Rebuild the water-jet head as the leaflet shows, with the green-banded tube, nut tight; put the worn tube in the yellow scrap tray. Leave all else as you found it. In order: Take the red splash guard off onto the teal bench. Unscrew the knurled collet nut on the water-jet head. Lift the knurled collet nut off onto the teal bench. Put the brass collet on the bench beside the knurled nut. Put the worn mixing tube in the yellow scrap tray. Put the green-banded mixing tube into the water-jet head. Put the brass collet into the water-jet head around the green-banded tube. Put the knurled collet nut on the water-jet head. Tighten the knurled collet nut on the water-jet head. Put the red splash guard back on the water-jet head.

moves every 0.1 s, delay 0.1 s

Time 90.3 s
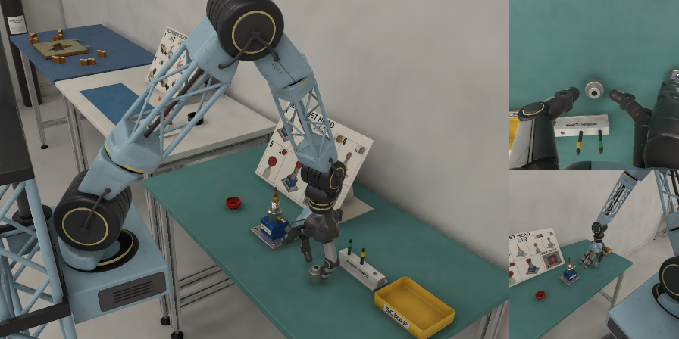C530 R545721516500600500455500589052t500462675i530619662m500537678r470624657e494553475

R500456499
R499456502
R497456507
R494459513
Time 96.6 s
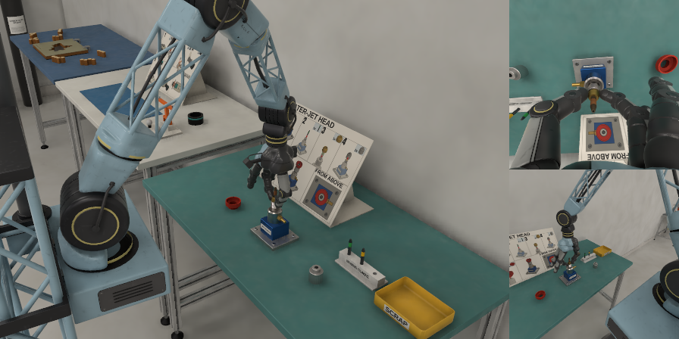C530 R518705567500600500455500589019t500478675i530600674m500520677r470602674e483548499

R500500500
hold
R500499500
hold
R500498500
Rt500503499i500502498m500495499r500508495
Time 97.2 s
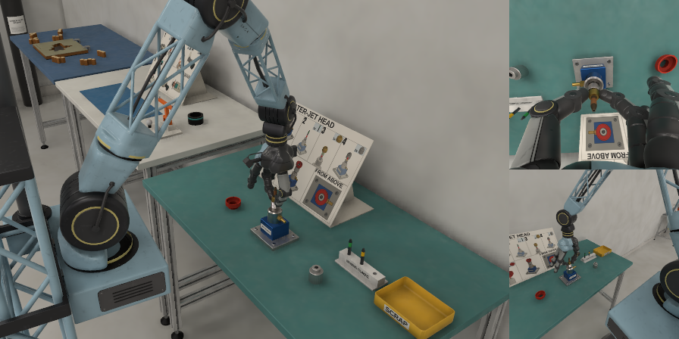C530 R518704567500600500455500589013t500480675i530599675m500517676r470602674e482548499

Ri500505497r500511493
R500499499
R500498499t500504499i500503498m500493498
R500498500t500505499i500499500m500491497
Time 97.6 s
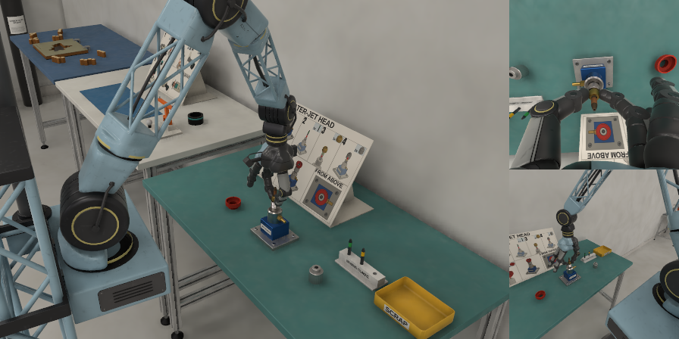C530 R518704566500600500455500589014t500480675i530604672m500517677r470612668e482548498

R500497500t500506499i500498501m500490497r500499500
R500496500t500507498i500496502m500489496r500498501
R500496500t500508498i500495502m500488496r500497502
R500496500i500495502r500493504
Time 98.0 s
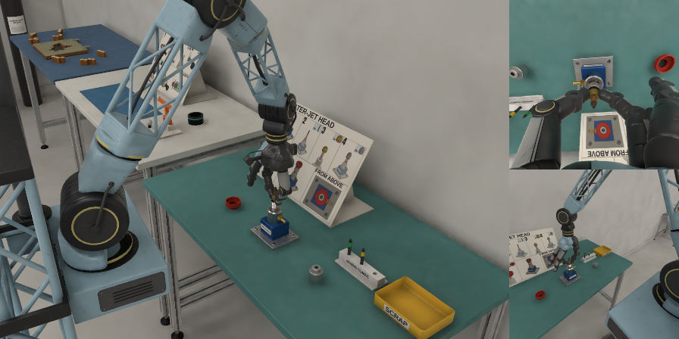C530 R518702567500600500455500589013t500481675i530599674m500516677r470610669e481547498

R500497500t500508497i500496502
Rr500495503
Ri500498501m500487495r500495503
hold
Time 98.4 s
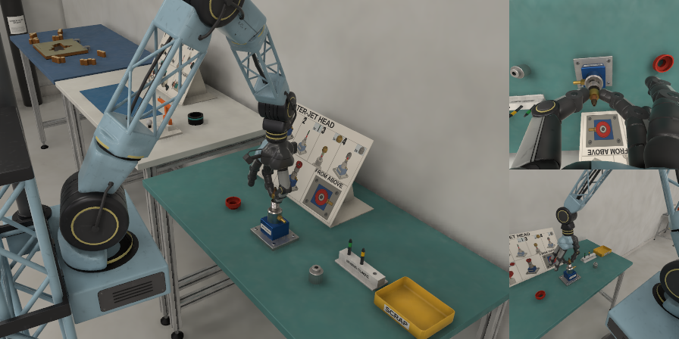C530 R518702567500600500455500589012t500481675i530596676m500517677r470603673e481547498

hold
R500498500
R500496500
R500494500
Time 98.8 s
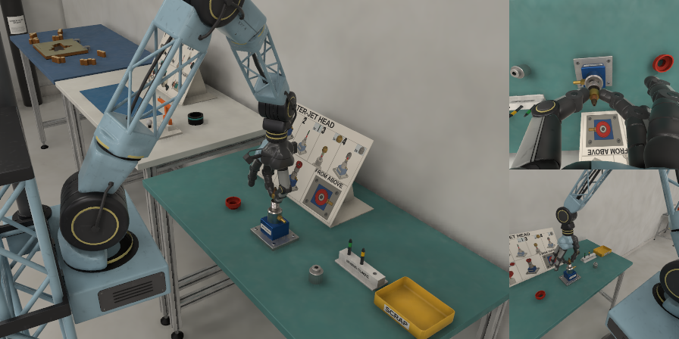C530 R518701567500600500455500589012t500481675i530595676m500517677r470600675e480547497

R500492500
R501489500
R501488500
R500487500
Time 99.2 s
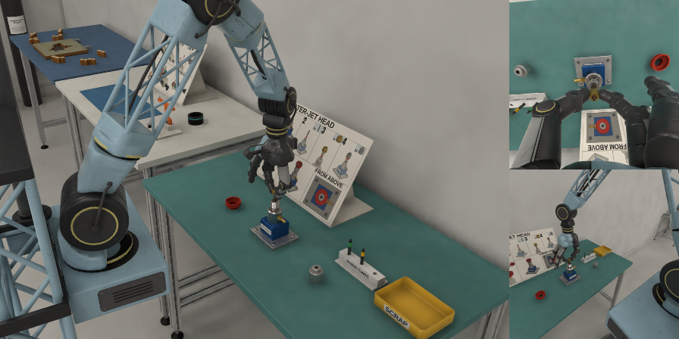C530 R519697567500600500455500589012t500481675i530595676m500517677r470600675e478545496

R499487500
R499487499
R500487499
R501489499
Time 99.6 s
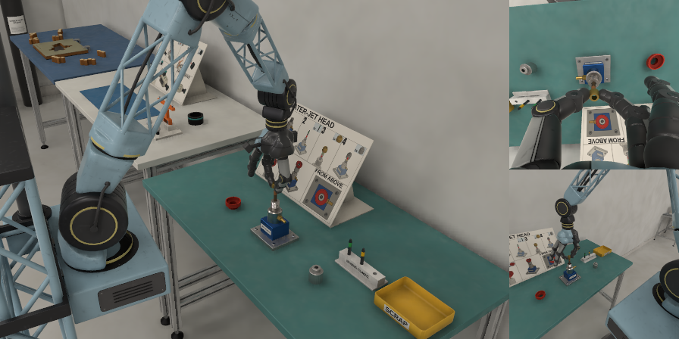C530 R518692566500600500455500589012t500481675i530595676m500517677r470600675e476543494

R501492500
R500495500
R500496500
hold
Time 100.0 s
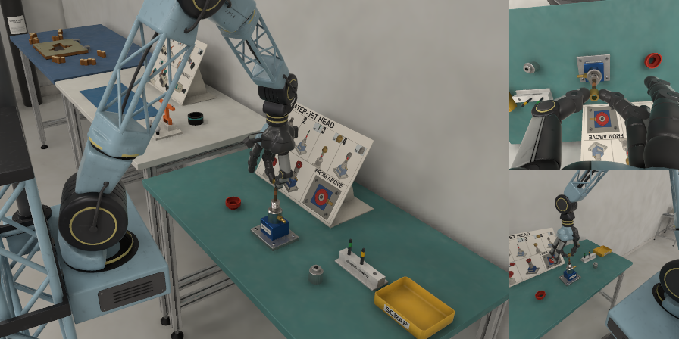C530 R519689566500600500455500589012t500481675i530595676m500517677r470600675e473542493

hold
hold
R501500495
R502499489e499499491
R503498480
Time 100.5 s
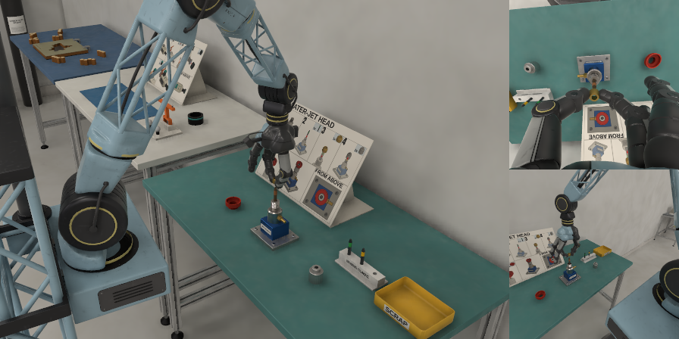C530 R519689565500600500455500589012t500481675i530595676m500517677r470600675e473542491

R505498473
R506498466
R507498461
R507498459
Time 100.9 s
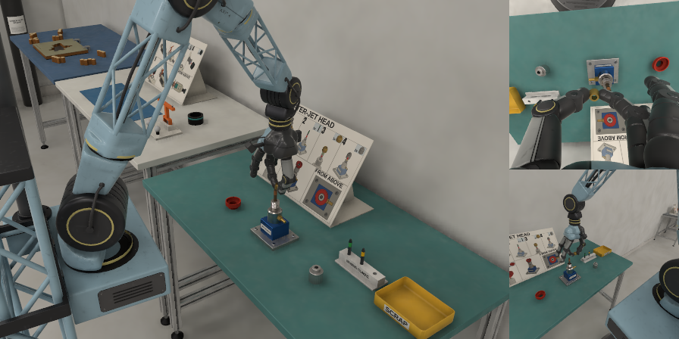C530 R521688553500600500455500589012t500481675i530595676m500517677r470600675e469539484

R507499459
R507499459
R507499460
R507502460
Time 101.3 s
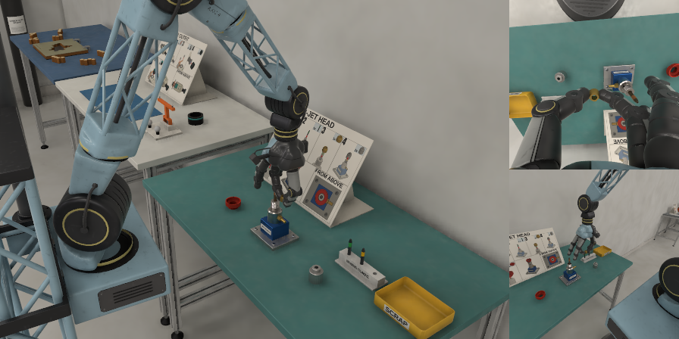C530 R523688538500600500455500589012t500481675i530595676m500517677r470600675e465537479

R507505461
R506511461
R504516463
R503524469
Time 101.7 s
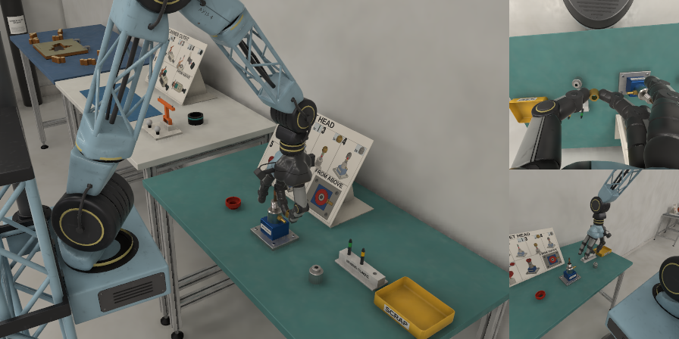C530 R526691520500600500455500589012t500481675i530595676m500517677r470600675e463536473

R503530474
R502535479
R501537484
R500538489
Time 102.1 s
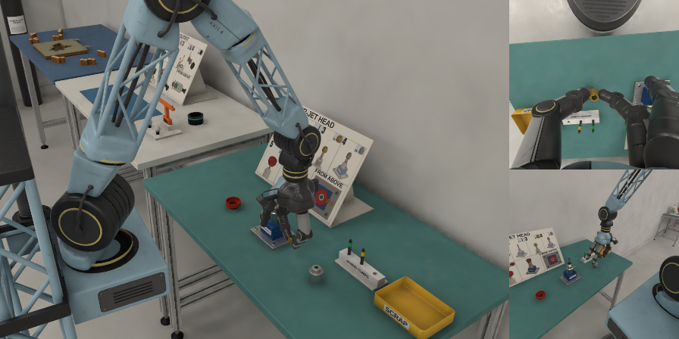C530 R527704509499600500455499589012t500481675i530595676m500517677r470600675e474541470

R500539493
R500540497
R500539500
R500535500
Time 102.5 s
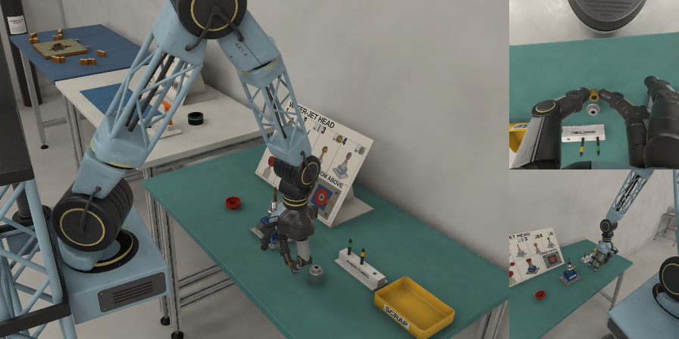C530 R527720507499600500455500589012t500481675i530595676m500517677r470600675e489549474

R500529500
R500520500
R499512501
R499505500
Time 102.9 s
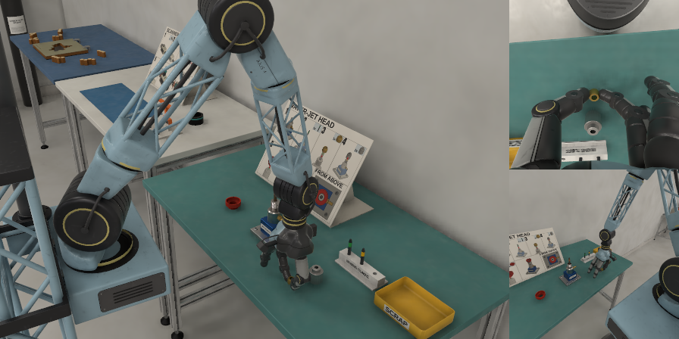C530 R527731507499600500455500589012t500481675i530595676m500517677r470600675e495554479

hold
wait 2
R500500500
R500501500
R500503500
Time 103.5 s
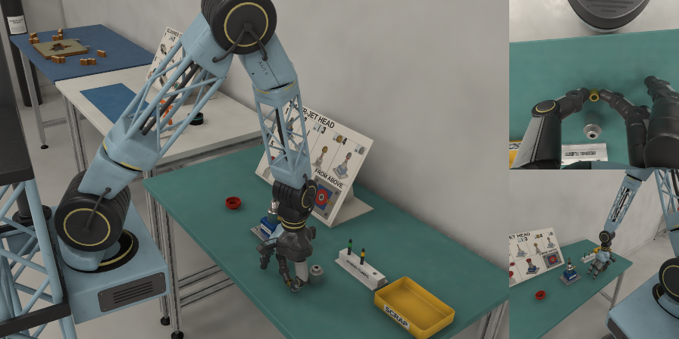C530 R527732507500600500455500589012t500481675i530595676m500517677r470600675e496555480

R500504500
R500504500
R500503500
hold
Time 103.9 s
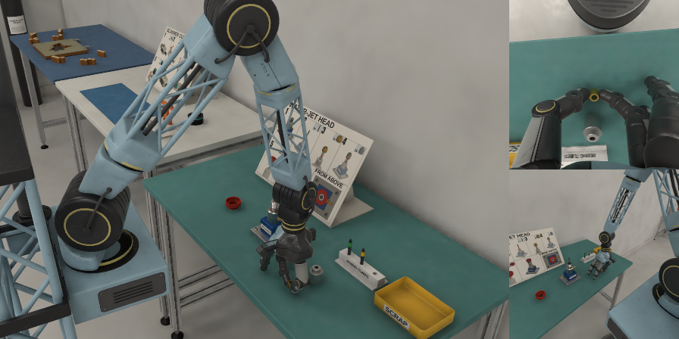C530 R527734507500600500455500589012t500481675i530595676m500517677r470600675e497556481

R500501500
hold
hold
Rt500504499m500493498
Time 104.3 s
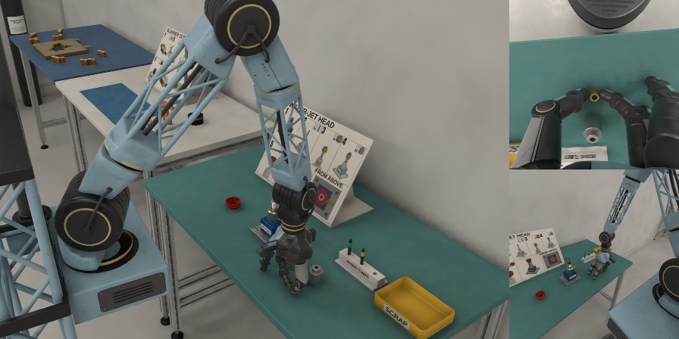C530 R527734507500600500455500589012t500481675i530595676m500517677r470600675e497556481

Rt500500501m500499500
Rt500499500m500501500
hold
Rt500498500m500501500
Rt500498500m500501500
Rt500494500i500502499m500505500r500502499
Rt500488500i500515492m500511500r500513492
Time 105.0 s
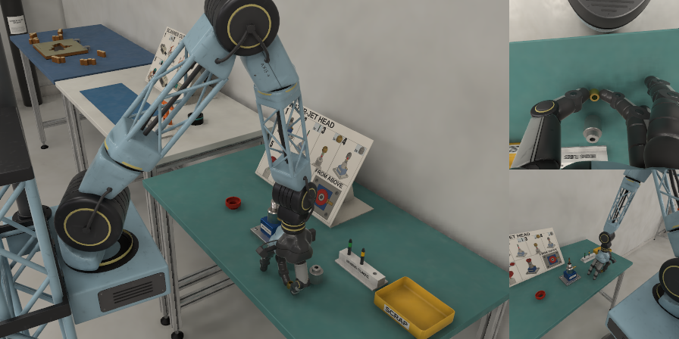C530 R527734507500600500455500589016t500480675i530595676m500519677r470600675e497556481

Rt500486501i500517491m500512500r500518488
R500501500t500487501i500516490m500511501r500517488
Rt500491501i500515489m500508501r500511491
Rt500496501i500514489m500503501r500508493
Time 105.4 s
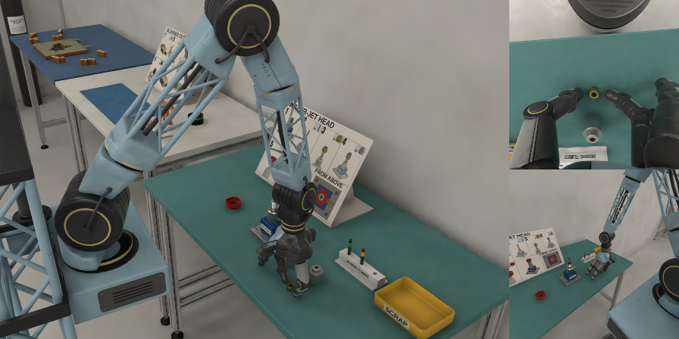C530 R527734507500600500455500589039t500467675i530613666m500530677r470618663e497556481

Rt500501500i500509493m500498500
Rt500506499i500499501m500491498r500498502
Rt500510498i500492506m500486496r500492506
Rt500510498m500487497
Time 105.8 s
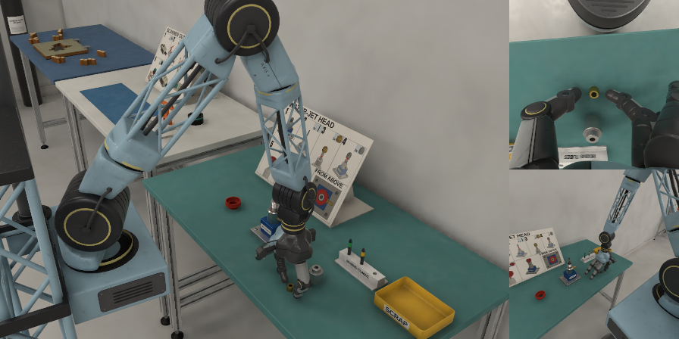C530 R527734507500600500455500589038t500467675i530623658m500528677r470623658e497556481

Rt500508498i500492506m500491498r500492506
R500498500t500496502i500507494m500510503r500509493
R500493500i500509493m500512504r500510492
R500486500
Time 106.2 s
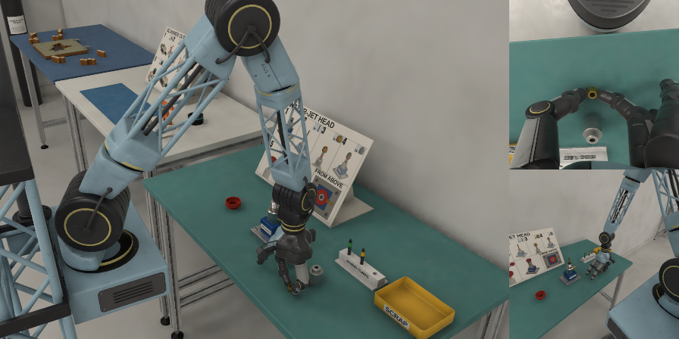C530 R527734507500600500455500589025t500473674i530619662m500522676r470620661e497555481

R499479500i500504497
R499473500
R500467500
R500464501500504500500
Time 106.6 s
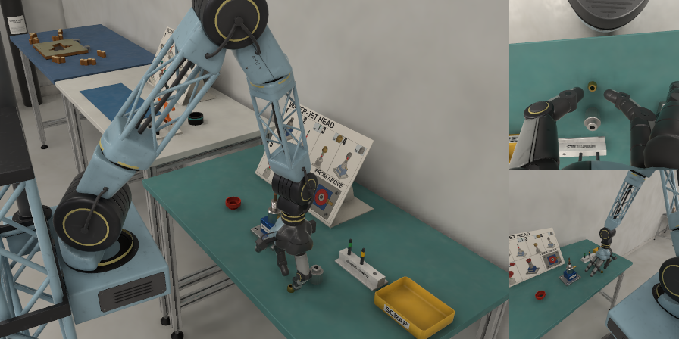C530 R527724507500600500455500589035t500470676i530625657m500528678r470625657e488549475

R500464501500511500500
R500465501500517501500
R500465501500520501500
R500464503500520501500
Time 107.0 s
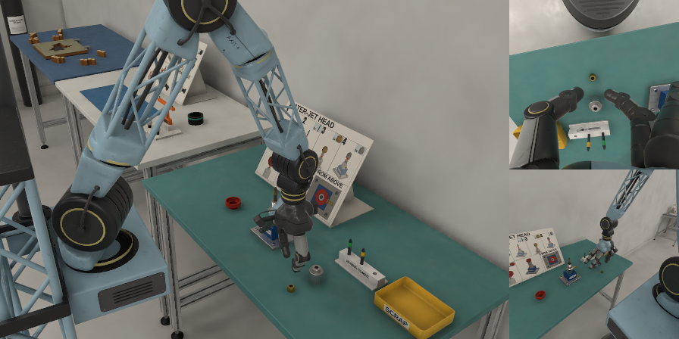C530 R527711507500600500467500595035t500469676i530625657m500528678r470625657e478543473

R499464507500520500500
R499467512500520500500
R498470516500520501500
R497473521500520501500
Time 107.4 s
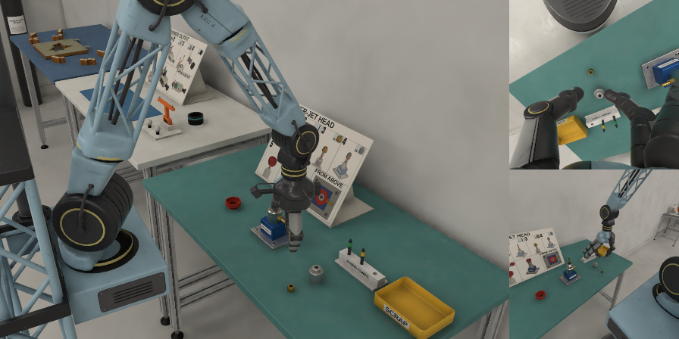C530 R527696510500600500497500600035t500469676i530625657m500528678r470625657e463536474

R496478526500520500500
R495483530500520500500
R495488533500520501500
R496493535501519501500
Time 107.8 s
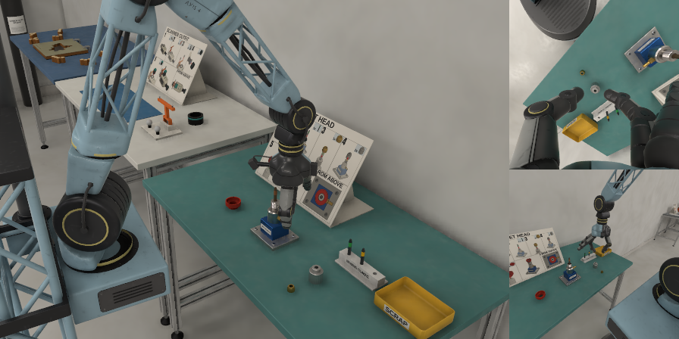C530 R525687520500600500526500597035t500469676i530625657m500528678r470625657e456534478

R495496536501519500500
R495498536500520500500
R495498536500520500500
R496498536500520500500
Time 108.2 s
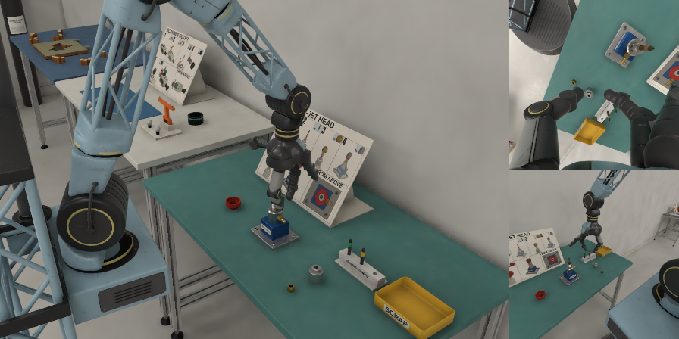C530 R523684537500600500556501583035t500469676i530625657m500528678r470625657e458535485

R495498535501520500500
R494499536501519500500
R494501535501519500500
R495504535500519500500
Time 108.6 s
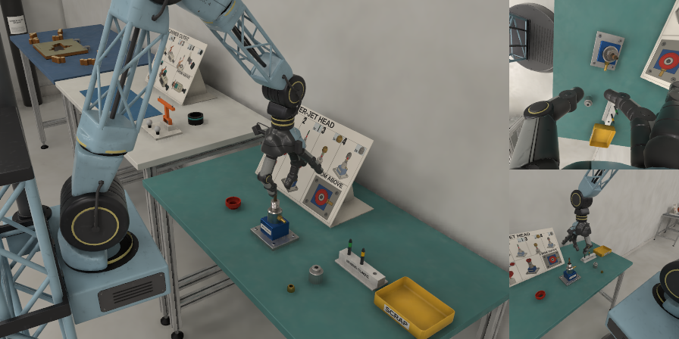C530 R521684552500600500577500564035t500469676i530625657m500528678r470625657e460537492

R494508534500517500500
R495513529500512500500
R498516520e515508513
R499516511
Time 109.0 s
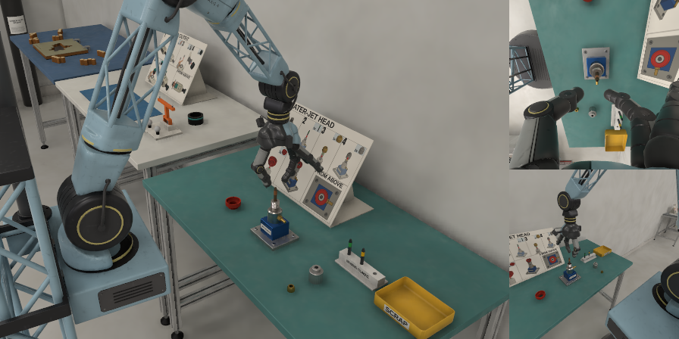C530 R519687564499600499589501546035t500469676i530625657m500528678r470625657e464539499

R499513504501500500500
R499508501
hold
hold
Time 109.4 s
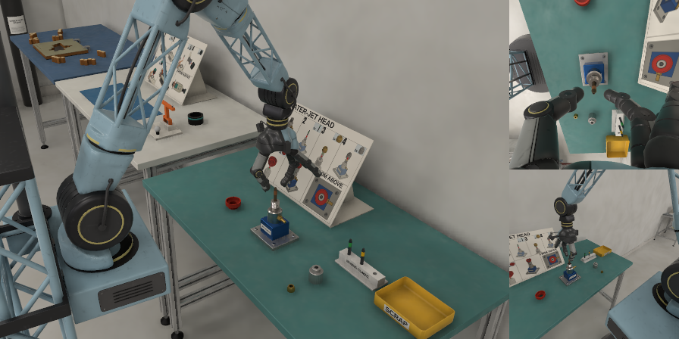C530 R518692567499600500589501545035t500469676i530625657m500528678r470625657e468542502

hold
hold
R500503500
R500507499
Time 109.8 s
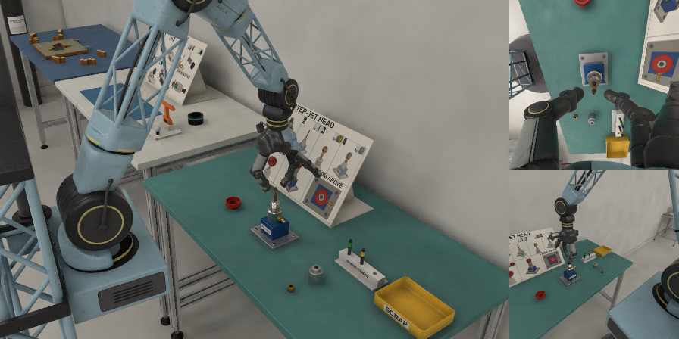C530 R519693567499600500589501545035t500469676i530625657m500528678r470625657e468542502

R500512499
R500514499
R500515500
R501514500
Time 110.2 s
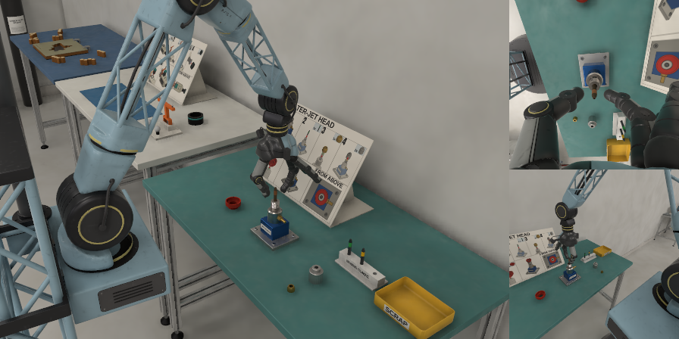C530 R519698566499600500589501545035t500469676i530625657m500528678r470625657e472544504

R500511499
R500507499
hold
R500501500
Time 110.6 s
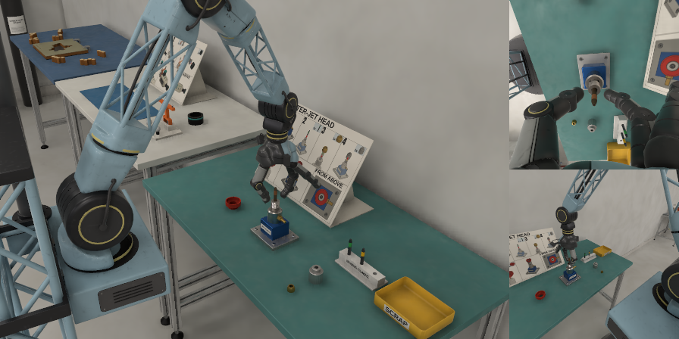C530 R519702566499600500589501545035t500469676i530625657m500528678r470625657e473545505

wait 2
Rt500502500m500498500
Rt500505500m500495500
hold
Rt500505500m500495500
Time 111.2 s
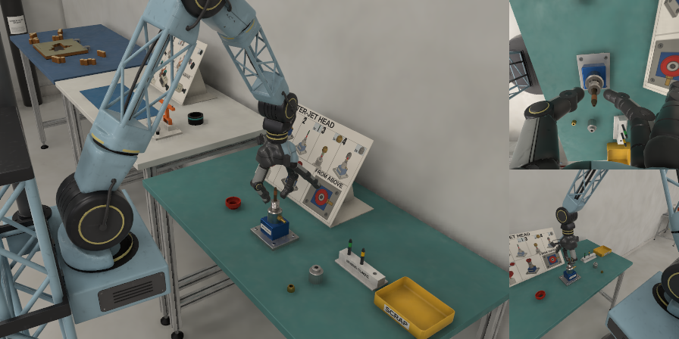C530 R519702566499600500589501545032t500471676i530625657m500526678r470625657e473545505

Rt500505500m500495500
Rt500505500m500495500
Rt500505500m500495500
Rt500505500m500495500
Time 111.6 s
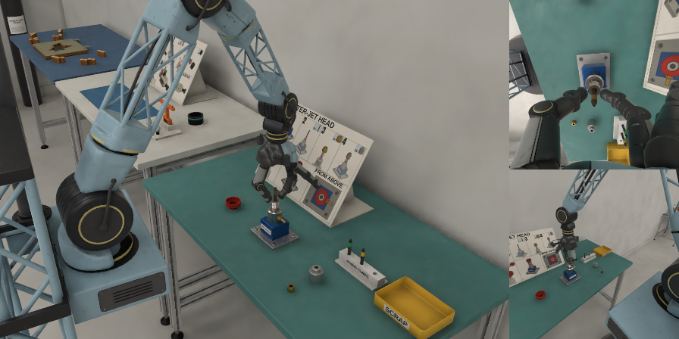C530 R519702566499600500589501545018t500478676i530625657m500519678r470625657e473545505

Rt500505500m500495500
Rt500505500m500495500
Rt500505500m500495500
Rt500505500m500495500
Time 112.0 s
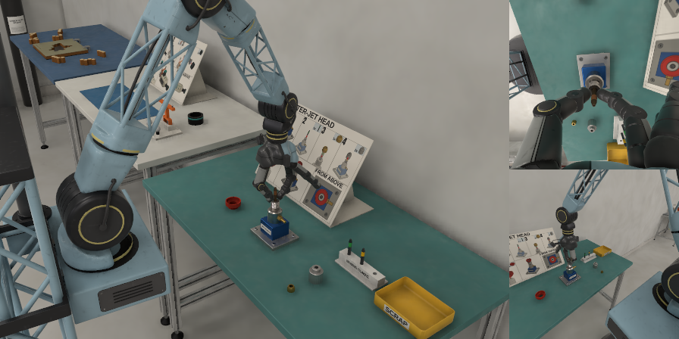C530 R519702566499600500589501545007t500483676i530625657m500514678r470625657e473545505

Rt500502499i500499501m500496498r500499501
Rt500504497i500496503m500490495r500494505
Rt500508496i500493506m500485493r500493506
Ri500493506r500492506
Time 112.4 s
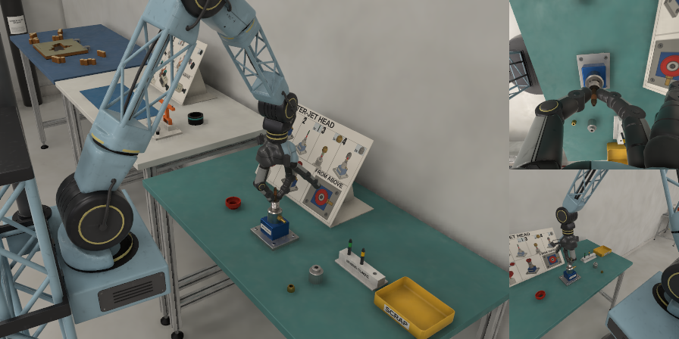C530 R519702566499600500589500545005t500484676i530623658m500513678r470623658e473545505

Rt500509497i500492506r500492506
Ri500492506r500492506
Ri500492506r500492505
Ri500492505r500492505
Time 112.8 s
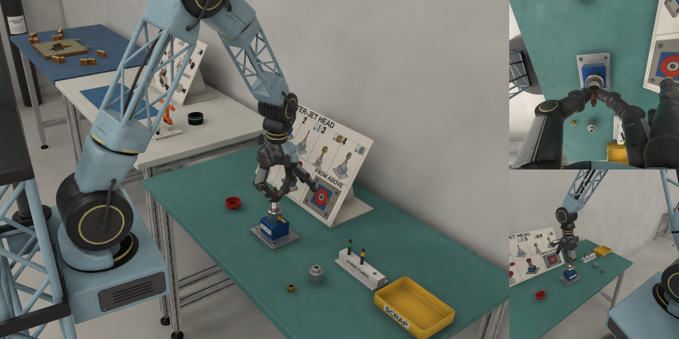C530 R519702566499600500589500545004t500485675i530613667m500512678r470612667e473545505

Ri500492505r500492505
Rr500492505
R500498500i500494503r500492504
R500496500r500493503
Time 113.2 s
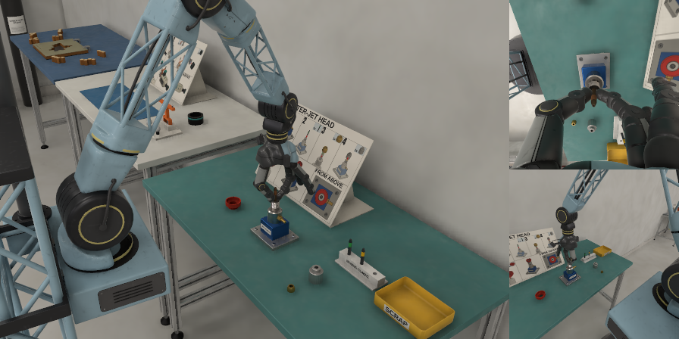C530 R519702566499600500589501545004t500485675i530604672m500512678r470602673e473545505

R500494500i500495502r500494502
R500493499i500495502
R500491500i500495502r500498501
R500490500
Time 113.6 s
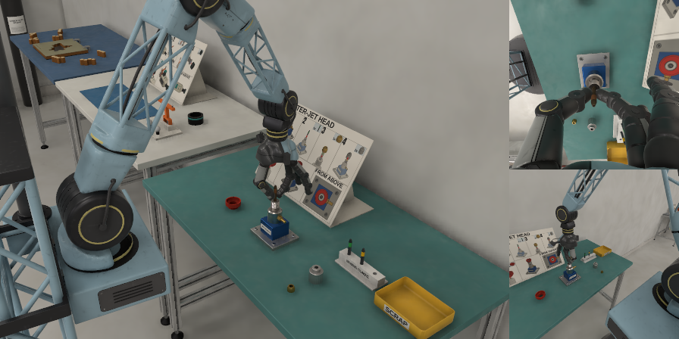C530 R519699566499600500589500545004t500485675i530597675m500512678r470595676e472544504

R500489500
R500489500
R500488500
R500489499
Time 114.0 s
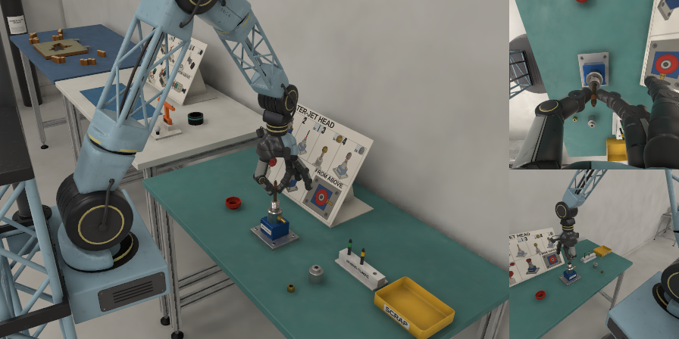C530 R519695566499600500589500545004t500485675i530595676m500512678r470594676e469542502

R500490499
R500490500
R500491500
R500492500
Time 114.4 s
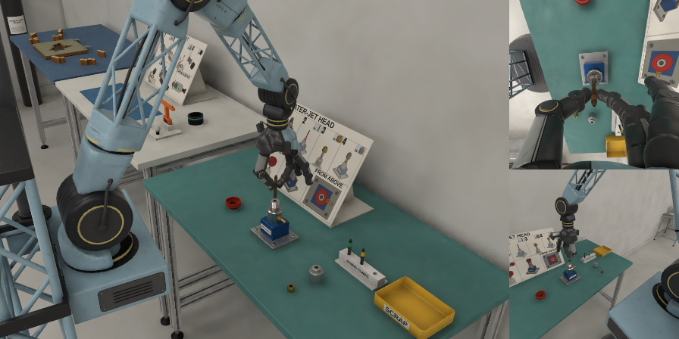C530 R519691566499600500589500545004t500485675i530595676m500512678r470594676e467541501

R500494500
R500496500
hold
hold
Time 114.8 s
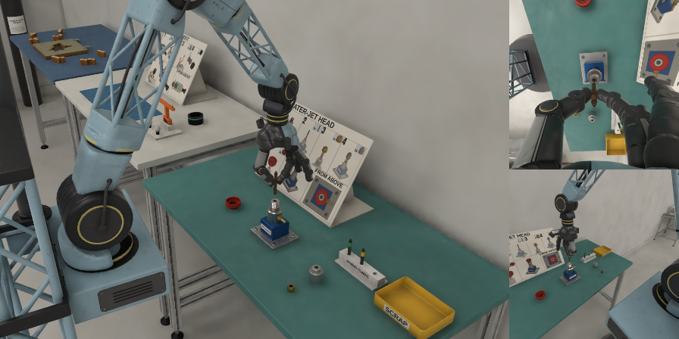C530 R519688566499600500589500545004t500485675i530595676m500512678r470594676e466540500

hold
R504499496
R509499490
R517498483
R522498477
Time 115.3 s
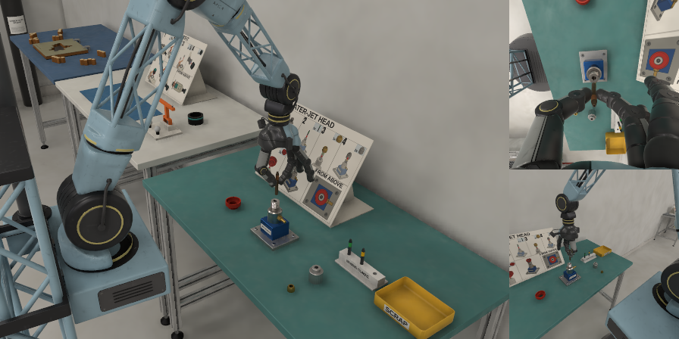C530 R521688564499600500589501545004t500485675i530595676m500512678r470594676e467540498

R528499471502500501500
R532500467504500502500
R535501466506500502500
R535501467507500503500
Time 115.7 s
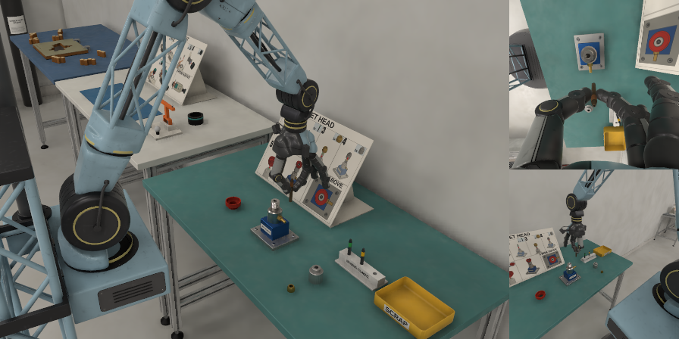C530 R533688551497600504589501546004t500485675i530595676m500512678r470594676e471541491

R535500466507501503500
R535500465507501504500e522508471
R535500465507500504500
R534500464507500504500
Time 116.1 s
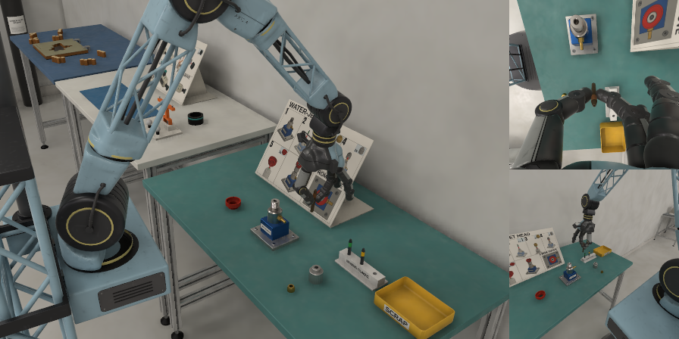C530 R547688538492599514589500545004t500485675i530595676m500512678r470594676e480544480

R533500464507500503500
R533501465507500503500
R533503466507500504500
R534505467507500504500
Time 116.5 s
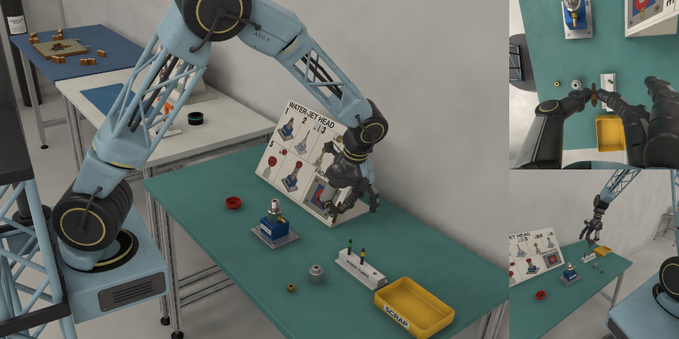C530 R561688523488596524589500546004t500485675i530595676m500512678r470594676e489549468

R534506467508501503500
R534506467508501503500
R534507466507500504500
R534508467507500504500
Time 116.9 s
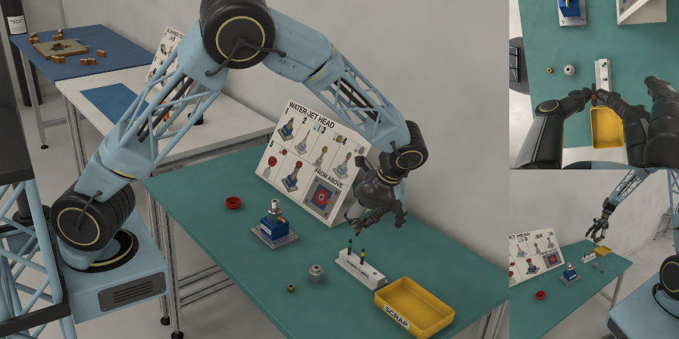C530 R575691509483592534589500545004t500485675i530595676m500512678r470594676e500559457

R535508466507500504500
R534508466507500503500
R534514468507500503500
R531522471507501503500
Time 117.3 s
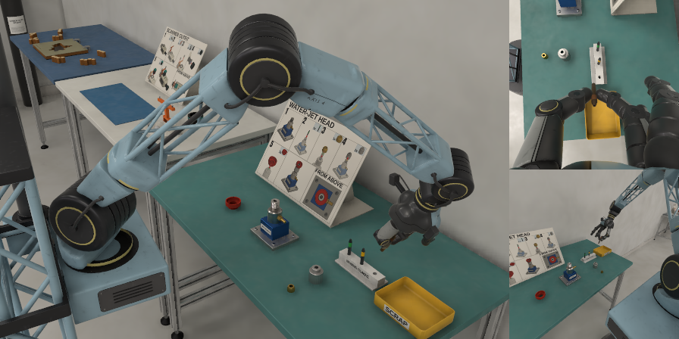C530 R589694495477587543589500546004t500485675i530595676m500512678r470594676e511572446

R526532477507501503500
R519539483506500503500
R510544492
R503546498
